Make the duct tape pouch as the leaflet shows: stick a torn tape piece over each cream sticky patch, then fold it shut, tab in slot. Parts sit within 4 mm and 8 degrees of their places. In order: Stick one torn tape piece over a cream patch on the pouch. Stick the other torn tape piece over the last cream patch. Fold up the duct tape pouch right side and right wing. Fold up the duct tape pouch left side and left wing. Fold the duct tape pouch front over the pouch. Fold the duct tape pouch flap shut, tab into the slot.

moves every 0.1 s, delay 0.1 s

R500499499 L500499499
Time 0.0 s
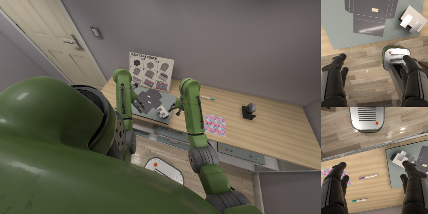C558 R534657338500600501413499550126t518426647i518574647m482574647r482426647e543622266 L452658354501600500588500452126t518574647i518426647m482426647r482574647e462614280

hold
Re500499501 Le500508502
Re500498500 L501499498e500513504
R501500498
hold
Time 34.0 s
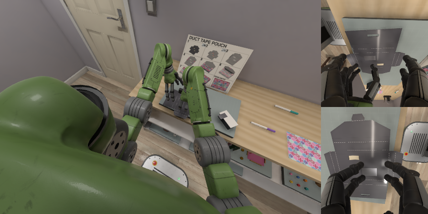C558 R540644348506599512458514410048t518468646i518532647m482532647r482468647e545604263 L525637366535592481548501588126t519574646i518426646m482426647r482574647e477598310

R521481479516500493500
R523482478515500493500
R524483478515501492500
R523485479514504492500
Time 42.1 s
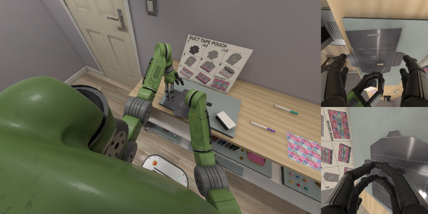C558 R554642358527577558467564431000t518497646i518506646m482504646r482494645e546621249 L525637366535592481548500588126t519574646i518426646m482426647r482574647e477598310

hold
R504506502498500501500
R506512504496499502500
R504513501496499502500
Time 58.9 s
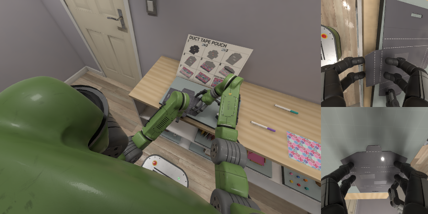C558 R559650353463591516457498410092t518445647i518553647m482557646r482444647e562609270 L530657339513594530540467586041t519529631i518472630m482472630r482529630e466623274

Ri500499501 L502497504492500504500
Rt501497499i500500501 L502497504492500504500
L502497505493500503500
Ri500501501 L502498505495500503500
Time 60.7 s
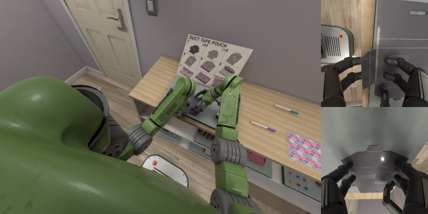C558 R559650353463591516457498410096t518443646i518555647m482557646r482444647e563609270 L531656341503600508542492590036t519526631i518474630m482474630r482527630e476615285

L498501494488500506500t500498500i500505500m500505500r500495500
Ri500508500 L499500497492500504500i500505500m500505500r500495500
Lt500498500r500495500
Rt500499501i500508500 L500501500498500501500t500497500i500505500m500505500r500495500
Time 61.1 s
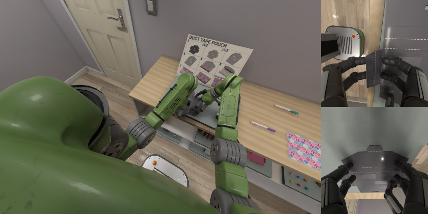C558 R559650353463591516457498410096t518443646i518555647m482557646r482444647e562609270 L529656338496600493542508590026t519522631i518480630m482480630r482520630e480608290

Ri500509500 L500503500496500502500t500496500i500505500m500505500r500495500
L500502500496500502500r500495500
Rt501499500 Lt500496499i500505500m500505500
Lt500496500i500499500m500499500r500495500
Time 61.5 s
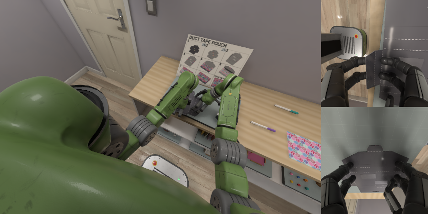C558 R559650353463591516457499410096t518444647i518556647m482557646r482444647e562609270 L529656338494599488542513590018t519518631i518484631m482484631r482517630e482607292

Ri500509500 Lt500496500i500499500m500499500r500495500
Lt500496500
Ri500510499 Lt500496500r500495500
Lt500496500r500495500
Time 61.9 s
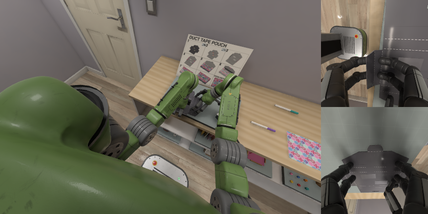C558 R559650353463591516457498410096t519444647i518556647m482557646r482444647e562609270 L529656338494599488542513590015t519513630i518483631m482483631r482513630e482607292

Lt500497500r500495500
Ri500511499 Lt500497500r500495500
Lr500495501
Lt500497501r500496501
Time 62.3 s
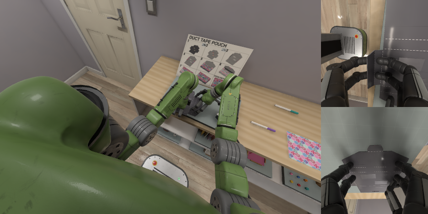C558 R559650353463591516457499410096t519444647i518556647m482557646r482444647e562609270 L529656338493599488542513590011t519510630i518483631m482483631r482507630e482607292

Rt500498499 Lr500497501
Lt500497500r500498500
Ri500512498 Lt500496500
Rt500498500 Lt500501499i500502499m500502499r500498499
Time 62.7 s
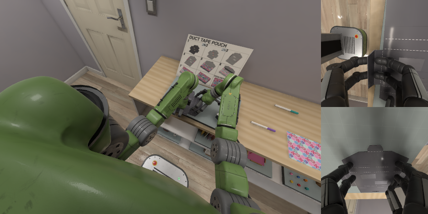C558 R559650353463591516457498410097t519443646i518556647m482557646r482444647e562609270 L529656338493599488542513590008t519506631i518483631m482483631r482505631e482607291

Lt500500498i500505497m500505497r500495497
Lt500498497i500508496m500508496r500492495
Ri500510499 Li500508496m500508496r500491495
hold
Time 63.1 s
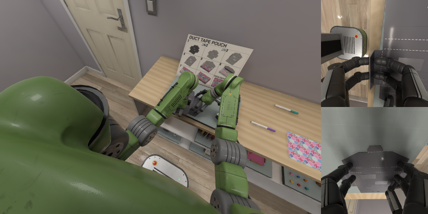C558 R559650353463591517457499410102t518442646i518560646m482557646r482444647e562609270 L529656338493599488542513590000t519505628i518488628m482488628r482505630e482607292

Rt501499500i500507500
Ri500506500 Li500503499m500502499
Ri500505500
Rt501499501i500504501
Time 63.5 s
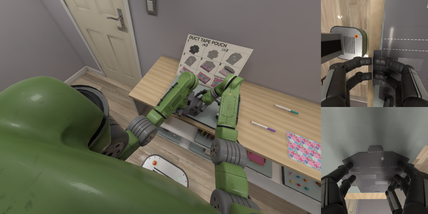C558 R559650353463591516457499410102t518443646i518561646m482557646r482444647e562609270 L529656338493599488541513590000t519504628i518489628m482489628r482504630e482607291

Ri500503501 Li500501500m500501500r500496498
Ri500502501 Li500500499m500501500r500499500
Lt500501500i500499500m500499500r500501500
Rt500502500i500498501m500496501r500503500 Lt500502500i500498500m500498500r500502500
Rt500506500i500490501m500490501r500509500 Lt500503500i500498500m500497500r500502500
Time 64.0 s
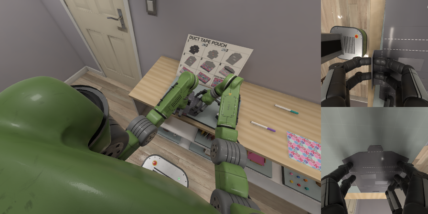C558 R559650353463591516457499410102t518442647i518560647m482557646r482444647e562609270 L529656338493599488542513590001t519505628i518488628m482488628r482505630e482607292

Rt500510500i500485501m500485501r500513500 Lt500503500i500497500m500497500r500503500
Ri500487502m500490501r500509501 Lt500510502i500492501m500492501r500513500
Rt500507501i500488502m500498501r500501501 Lt500516502i500486502m500486502r500519500
Rt501504501i500490501m500505500r500496500 Lt500519503i500483503m500483503r500520500
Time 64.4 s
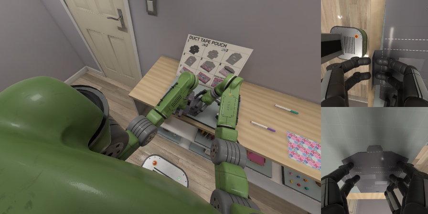C558 R559650353463591516457499410098t518445646i518559646m482545648r482455648e562609270 L529656338493599488542513590019t519515630i518481629m482481629r482515630e482607292

Rt501502501i500492502m500507500r500494500 Li500488501m500488501
Rt501501500i500494501m500506499r500494499 Lt500508501i500495500m500495500
Rt501500500m500505499 Lt500505501i500501500m500501500
Ri500495501r500496499 Lt500504502i500504500m500504500r500498500
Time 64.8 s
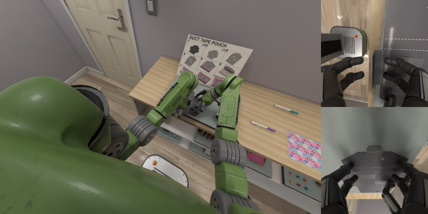C558 R559650353463591517457499410098t518445647i518559646m482551648r482449647e562610270 L529656338493599489542513590042t519527631i518470630m482470630r482528630e482607292

Ri500496502m500503500 Lt500497499i500507499m500507499r500494499
Rm500502500r500498500 Lt500497499r500495499
Rt500499500 L500501500499500500500t500501499i500498500m500498500r500502500
Ri500496501r500499500 L500500500502500499500t500503501i500496501
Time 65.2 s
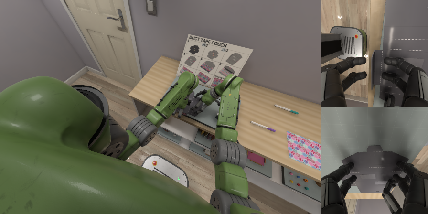C558 R559650353463591517457499410098t518445646i518559646m482555647r482445647e562610270 L529656338493599488542514590035t519526630i518476630m482476630r482524630e482607292

Rr500499500 L500499499508500496500m500496501
L500498498513499494500r500502501
Rm500501500 L500499500516499493500
L501503502516500492500
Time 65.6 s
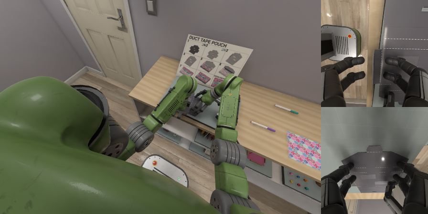C558 R559650353463591517457499410098t518444646i518559645m482555647r482445647e562610270 L530656339501600506541494591042t519529631i518472631m482472631r482528631e476614285

L502505502516500492500
L502505503516500493500
L502505505514500493500
Ri500497502 L503504506511500494500
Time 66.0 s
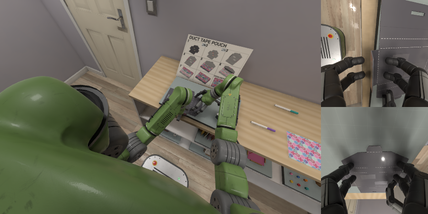C558 R559650353463591517457499410098t518445646i518559645m482555647r482445647e562610270 L531658341513595528539469587042t519529631i518472631m482472631r482528631e469623277

L503501507508500496500
L503499507502500499500
L503498505494500503500
L502496503489500506500
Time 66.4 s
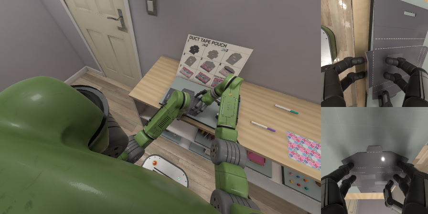C558 R559650353463591517457499410098t518445646i518559645m482555647r482445647e562610270 L532658344515593533538464585042t519529631i518472631m482472631r482528631e468624276

L501496502488500506500
L501496502489500505500
L501496502491500504500
L502496503493500503500
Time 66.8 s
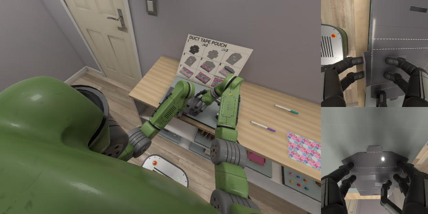C558 R559650353463591517457499410098t518445646i518559645m482555647r482445647e562610270 L532656344506599515541483590042t519529631i518471631m482471631r482528631e476618285

L503497504495500502500
L502498505497500502500
L502498505498500501500m500501499
L502498504
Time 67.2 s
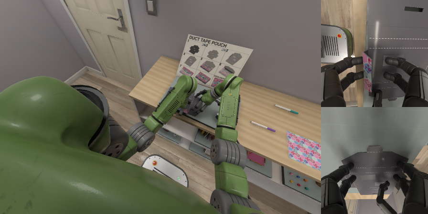C558 R559650353463591517457499410098t518445646i518559645m482555647r482445647e562610270 L533655346504599510541490591042t519529631i518471631m482471631r482528631e480615289

hold
L500500500
Lm500501500
hold
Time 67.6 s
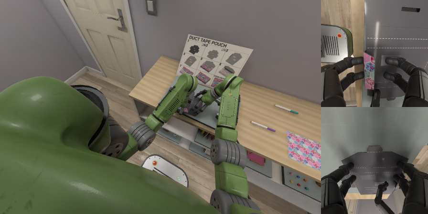C558 R559650353463591517457499410098t518445646i518559645m482555647r482445647e562610270 L533655346504599510541490591042t519529631i518471631m482471630r482528631e480615289

hold
L501500501
L502500503
hold
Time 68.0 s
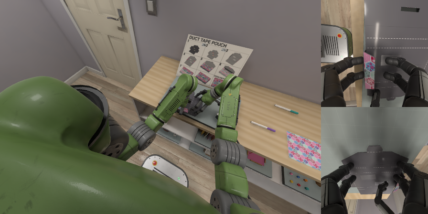C558 R559650353463591517457499410098t518445646i518559646m482555647r482445647e562610270 L534655346504599510541490591042t519529631i518471631m482471630r482528631e480615289

L500499500
L499496498
L498492497
L499486498
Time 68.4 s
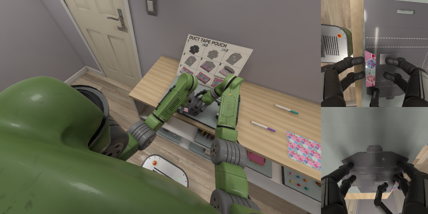C558 R559650353463591517457499410098t518445646i518559646m482555647r482445647e562610270 L534654346504599510541489591042t519529631i518471631m482472630r482528631e480614289

L501482501
L503487506
L505493511
L509495519498500501500
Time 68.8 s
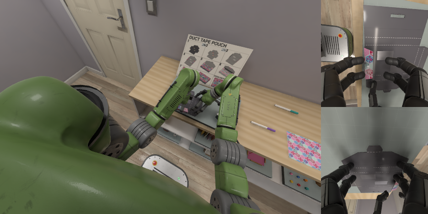C558 R559650353463591517457499410098t518445646i518559646m482555647r482445647e562610270 L535648349504599510541490591042t519529631i518471631m482472630r482528631e482610292

L513495527497500502500
L517496536495500502500
L519498542494500503500
L520499544494500503500
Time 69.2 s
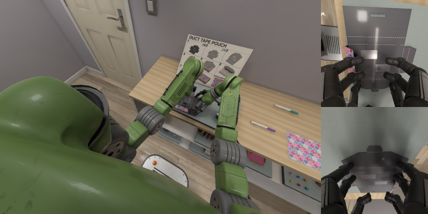C558 R559650353463591517457499410098t518445646i518559646m482555647r482445647e562610270 L540646361500600503541497591042t519529631i518471631m482472630r482528631e490605302

L520501543494500503500
L518503537494500502500m500499500
L514504531496500501500
L510504521
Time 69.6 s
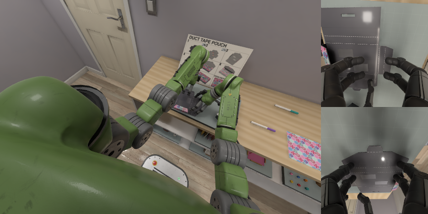C558 R559650353463591517457499410098t518445646i518560646m482555647r482445647e562610269 L548647377495600492541510591042t519529631i518471631m482472630r482528631e503593322

L506504512500500499500
L503503506
hold
hold
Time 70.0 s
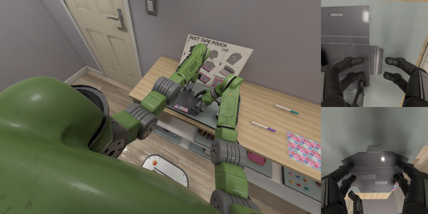C558 R559650353463591517457499410098t518445646i518559646m482555647r482445647e562610269 L550648382495599491541511590042t519529631i518471631m482471630r482528631e507589329

hold
hold
L500504500
L500507501
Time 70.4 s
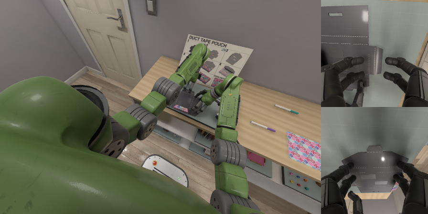C558 R559650353463591517457499410098t518445646i518559646m482555647r482445647e562610269 L550649382495599491541510590042t519529631i518471631m482471630r482528631e507589329

L500512501
L500515502
L499513501
L499509501
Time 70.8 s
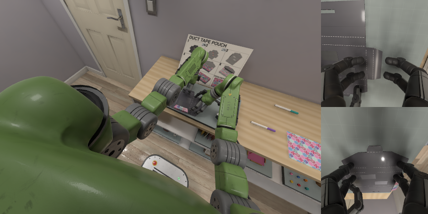C558 R559650353463591517457499410098t518445646i518559646m482555647r482445647e562610269 L551654383495599491541510590042t519529631i518471631m482471630r482528631e507591329

L499509500
L499508498
L498506494
L497503492
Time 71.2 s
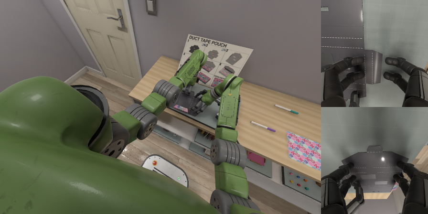C558 R559650353463591517457499410098t518445646i518559646m482555647r482445647e562610269 L550657382495600492541510590042t519529631i518471631m482471630r482528630e506594328

L497500493t500499500
L498496495
L498494496
L498494496
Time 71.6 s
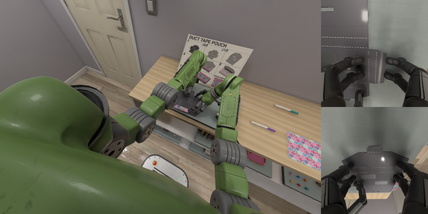C558 R559650353463591516457499410098t517445646i518560646m482555647r482445647e562610269 L549655380495600492542510590044t519531631i518471631m482471630r482530631e505595326

L498495495
L498496494t500496499
Lr500497499
L499501496t500495498
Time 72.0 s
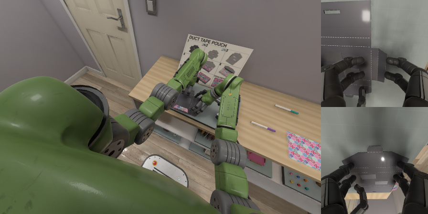C558 R559650353463591516457499410098t517445646i518560646m482555647r482445647e562609269 L549653379495600492541509591043t519530631i518471631m482471630r482530631e504595325

Lr500497499
Lr500497499
hold
Lr500498501
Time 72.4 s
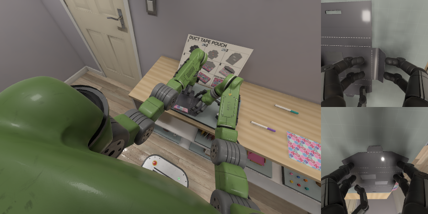C558 R559650353463591516457499410098t517445646i518560646m482555647r482445647e562610269 L549653379496600492541509591041t519528630i518471631m482471630r482528629e504595325

hold
Lt499498501
hold
L498502495499499501500
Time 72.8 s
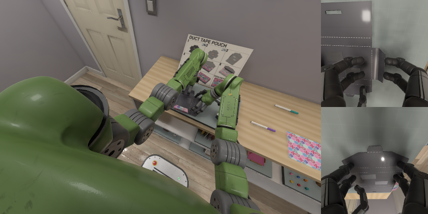C558 R559650353463591516457499410099t517445646i518560646m482555647r482445647e562609269 L549653379496600492541509591041t518528630i518471631m482471630r482528630e504595325

L498503494r500499501
L498507494e498502498
L499511497500500500500t500499501e499504499
L503514505502500499500r500500502e501503502
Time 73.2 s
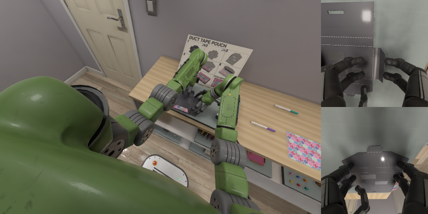C558 R559651353463591516457499410099t517445646i518560646m482555647r482445647e562610270 L548653379496600493541508591040t518527630i518471631m482471630r482528630e504595325

Re499506497 L505514510502500499500e503504505
L504509507501499499500t500499501
Lt501500500
Lt501501500r500501499
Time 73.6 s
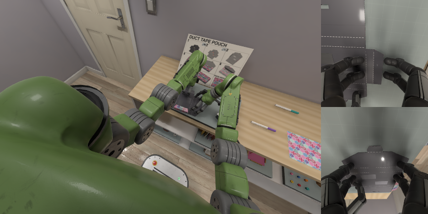C558 R559650353463591516457499410099t517445646i518560646m482555647r482445647e562609269 L550656382497600496540505591040t518527631i518471631m482471630r482528632e505596326

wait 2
Lt500499500i500501500m500501500r500498500
Lt500495500i500505500m500505500r500495500
hold
Li500505500m500505500r500495500
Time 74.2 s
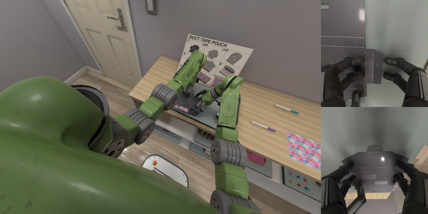C558 R559650353463591516457499410099t517445646i518560646m482555647r482445647e562609269 L550656382498600496540505591036t519525631i518473631m482473630r482526631e505596326

Lt500503500i500505500m500505500r500495500
Li500505500m500505500r500495500
Li500505500m500505500r500500499
Li500505500m500505500r500501500
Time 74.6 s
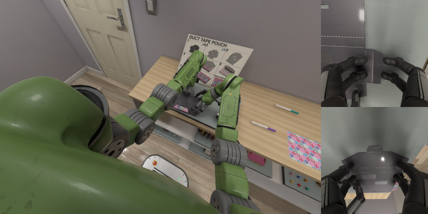C558 R559650353463591516457499410099t517445646i518560645m482555647r482445647e562609269 L550656382498600496540505591032t519526631i518479631m482478630r482522631e505596326

Li500505500m500505500
Li500505500m500505500
Li500505500m500505500
Li500505500m500505500
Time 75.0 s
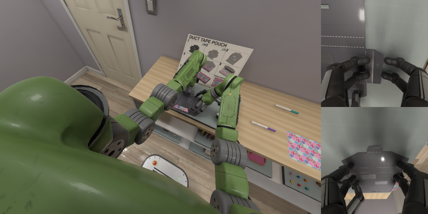C558 R559650353463591516457499410099t517445646i518560646m482555647r482445647e562609269 L550656382498600496540505592027t519527631i518485631m482485630r482524631e505596326

Li500505500m500505500
L499499499503501499500i500505500m500505500
L499497498506501498500i500505500m500505500
L498495496508500496500i500505500m500505500
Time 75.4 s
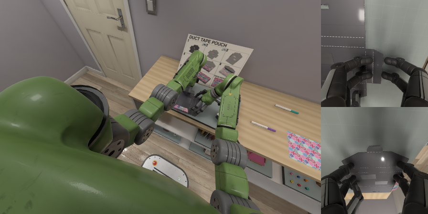C558 R559650353463591516457499410099t517445646i518560646m482555647r482445647e562609269 L550656382499600499541502591021t519527631i518491631m482490631r482524631e503598323

L497494495510500495500i500505500m500505500
L497495493511500495500t500493498i500502498m500502498r500496498
L497496492511500495500t500491498i500503497m500503497r500493497
L498498494508500497500t500492498i500503497r500492497
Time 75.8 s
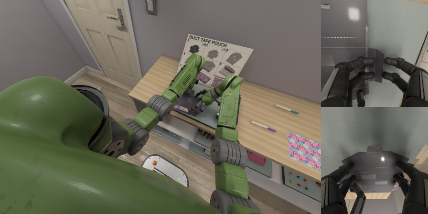C558 R559650353463591516457499410099t517445646i518560646m482555647r482445647e562609269 L549653381505599512540487591015t519526631i518495631m482495630r482524631e498606316

Lt500493499i500505498m500505498r500492498
Lt500494499i500506498m500505498r500493498
L500500500500500500500t500495499i500506498m500506498r500493498
Lt500495499i500505498m500505499r500494498
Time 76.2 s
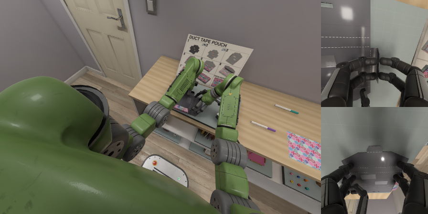C558 R559650353463591516457499410099t517445646i518560646m482555647r482445647e562609270 L549653380508598519540479589000t519516629i518500627m482499627r482516628e496609312

Lt500495499i500505499m500505499r500494499
Lt500499502i500495504m500495504r500502503
Lt500495502i500495503r500497502
Lt500494501
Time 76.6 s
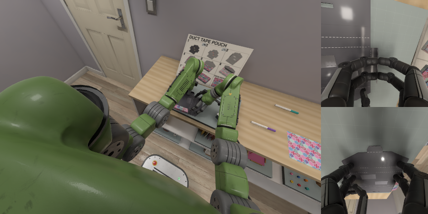C558 R559650353463591516457499410099t517445646i518560646m482555647r482445647e562609270 L549653380508598520540479589000t519513630i518500629m482499629r482514630e496610311

Lt500499500r500495500
Lr500495500
Lr500495500
Lr500495500
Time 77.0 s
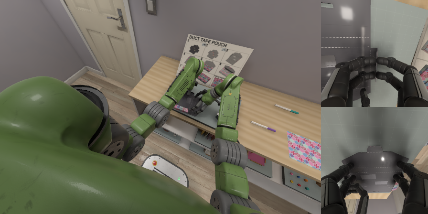C558 R559650353463591516457499410099t517445646i518560646m482555647r482445647e562609270 L549653379508598520540479589000t519511631i518496631m482496631r482510631e496610311

Lt500497499i500502499m500503499r500498499
Lt500495498i500505497m500506497r500496497
Lt500494497i500508495m500509495r500493495
L501500501499500500500t500497498i500505496m500505496r500495496
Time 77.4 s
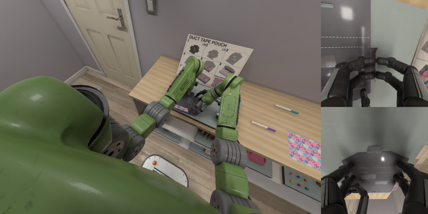C558 R559650353463591516457499410099t517445646i518560646m482555647r482445647e562609270 L549653379508598520540479589000t519509630i518496631m482496631r482509631e496610311

L501499503498500501500t500504500i500495498m500495498r500502498
L502499505498500501500t500510501i500486500m500486500r500509500
L503501507497500502500t500512502i500483501m500483501r500512501
L503504506497500502500m500486501r500510501
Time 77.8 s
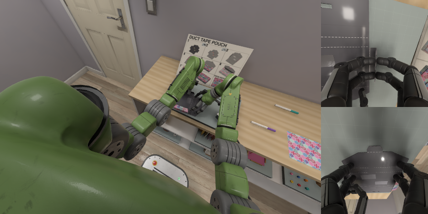C558 R559650353463591516457499410099t517445646i518560646m482555647r482445647e562609270 L549653381507598517540482590010t519515630i518489630m482489630r482513630e498607315

L501507503497500501500t500504500
L500507500
L500506500m500499500
L500505500
